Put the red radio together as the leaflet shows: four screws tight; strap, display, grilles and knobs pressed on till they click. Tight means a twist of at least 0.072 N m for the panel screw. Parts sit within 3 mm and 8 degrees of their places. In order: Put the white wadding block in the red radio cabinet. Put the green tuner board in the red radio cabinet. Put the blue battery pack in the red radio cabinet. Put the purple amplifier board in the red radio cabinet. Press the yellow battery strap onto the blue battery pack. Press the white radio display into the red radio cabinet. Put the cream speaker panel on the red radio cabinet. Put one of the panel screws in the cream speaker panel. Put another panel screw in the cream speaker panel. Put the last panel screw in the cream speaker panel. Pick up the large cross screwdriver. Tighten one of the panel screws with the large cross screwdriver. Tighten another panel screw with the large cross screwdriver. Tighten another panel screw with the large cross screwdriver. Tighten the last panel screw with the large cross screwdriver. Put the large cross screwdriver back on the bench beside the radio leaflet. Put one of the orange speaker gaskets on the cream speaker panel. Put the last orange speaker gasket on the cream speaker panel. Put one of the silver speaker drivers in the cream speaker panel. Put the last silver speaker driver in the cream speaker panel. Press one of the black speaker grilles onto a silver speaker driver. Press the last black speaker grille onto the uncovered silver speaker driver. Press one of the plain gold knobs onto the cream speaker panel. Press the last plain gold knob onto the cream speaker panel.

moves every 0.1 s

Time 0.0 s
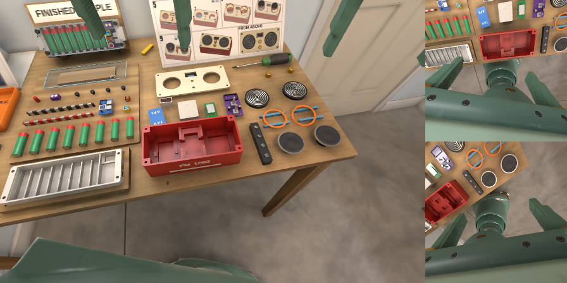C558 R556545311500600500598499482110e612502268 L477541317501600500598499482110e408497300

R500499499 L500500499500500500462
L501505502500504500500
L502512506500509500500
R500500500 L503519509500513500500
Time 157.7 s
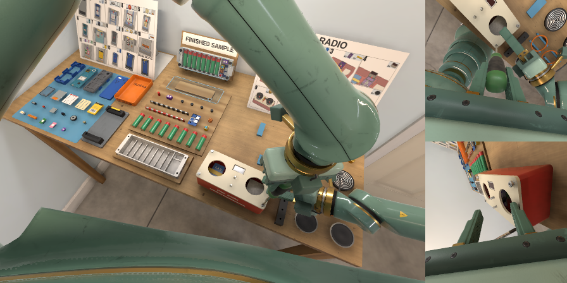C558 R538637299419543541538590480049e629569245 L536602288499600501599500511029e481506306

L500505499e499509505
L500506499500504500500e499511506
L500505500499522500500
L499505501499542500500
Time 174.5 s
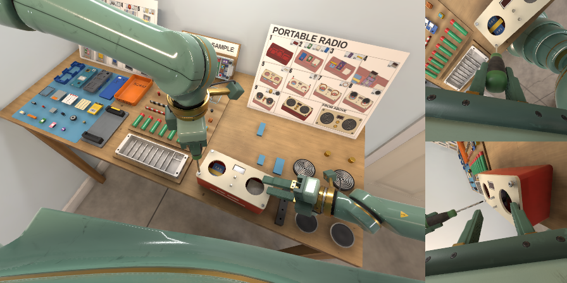C558 R538637299419543541538590480049e630569245 L491601312500600501512501401029e423524321

L499501500
L498503500
L498506500
L500508500500501500500
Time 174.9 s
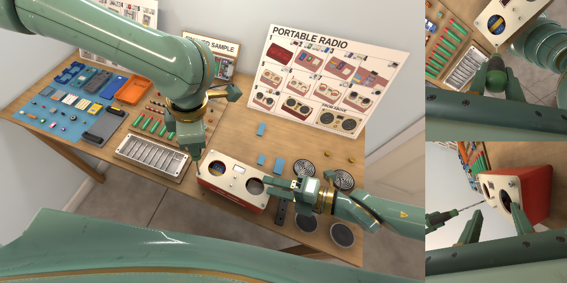C558 R538637299419543541538590480049e630569245 L491603312500600501512501401029e423525321

L500505500500508500500
L500504500500517500500
L500504501500532500500
L500504501500544500500
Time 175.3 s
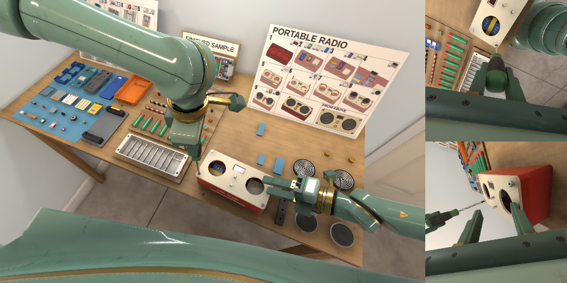C558 R538637299419543541538590480049e630569245 L491603312500600501476500403029e423528322

L500504501500549500500
L500504501500551500500
L501504501500551500500
L501504501500551500500e497519500
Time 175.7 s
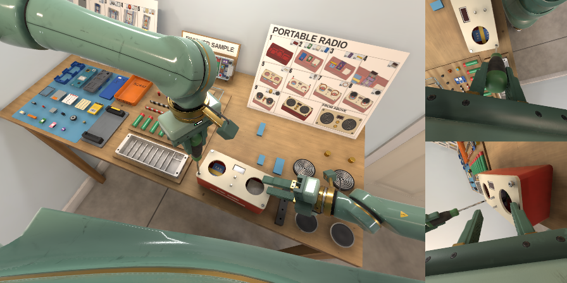C558 R538637299419543541538590480049e630569245 L491603312499600500415500447029e422533322

L501504501501551500500e497518500
L501504501501551500500e498518499
L501504501500551500500
L501504501500551499500
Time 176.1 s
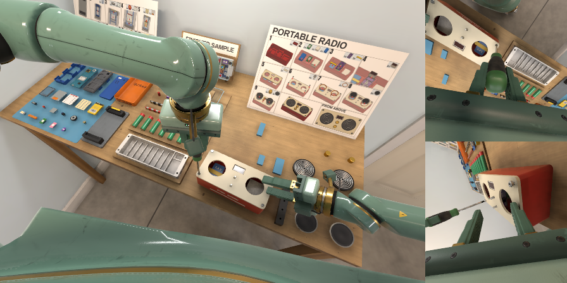C558 R538637299419543541538590480049e629569245 L491603313499600500402499521029e421540322

L501504501500551499500
L501504500501551499500
L501504500501550499500
L501504500501550499500
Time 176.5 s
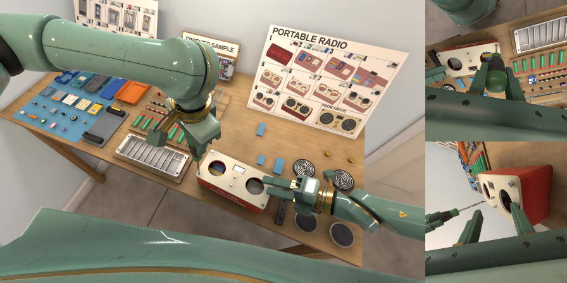C558 R538637299419543541538590480049e629569245 L491603312499600500444499583029e421545321

L501504500500551499500
L501503500500548499500
L501498500501530499500
L501494501501507499500
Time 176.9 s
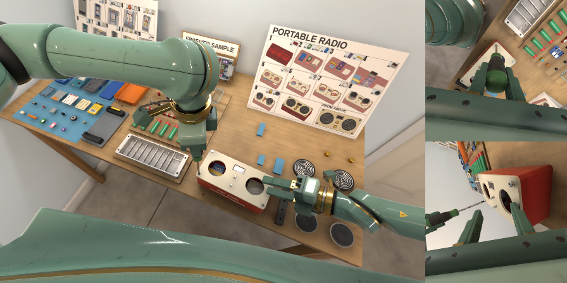C558 R538637299419543541538590480049e629569245 L491603312499600501495499600029e421549321

L501493501500480499500
L500497500500458499500e500490501
L500499500500449500500
L500499500500448500500
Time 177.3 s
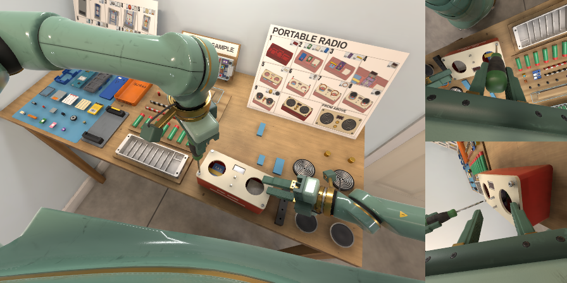C558 R538637299419543541538590480049e629569245 L492601312500600501437499578029e421544321

L500500500500448500500
L499500499500448500500
L499499500500447499500
L500499500500447499500
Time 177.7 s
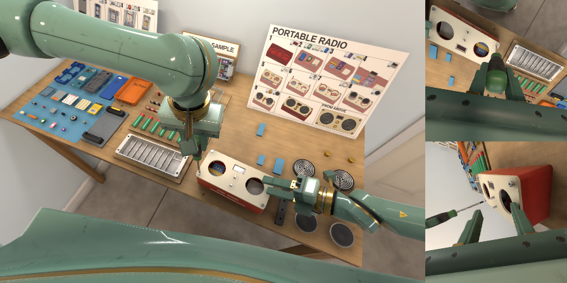C558 R538637299419543541538590480049e629569245 L491601312500600501400500509029e421538322

L500500500500447500500
L500500500500448500500
L500500500500448500500
L499500500500448500500
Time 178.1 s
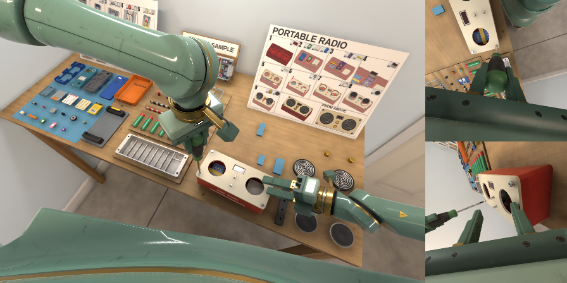C558 R538637299419543541538590480049e629569245 L491602312499600501424500435029e422531322

L499499500500448500500
L500499500500447499500
L500499500500448499500
L499500500500447500500
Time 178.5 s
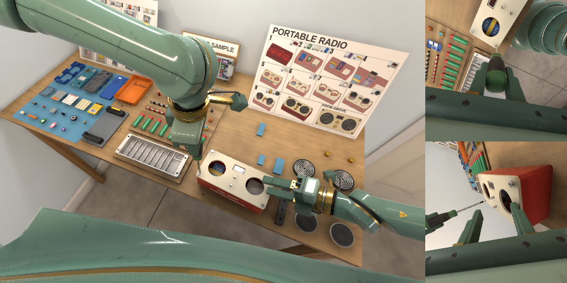C558 R538637299419543541538590480049e629569245 L491602312500600501494501400029e424525321

L499500500499447500500
L500500500500447499500
L500499500500448500500
L500499500500448500500e505487498
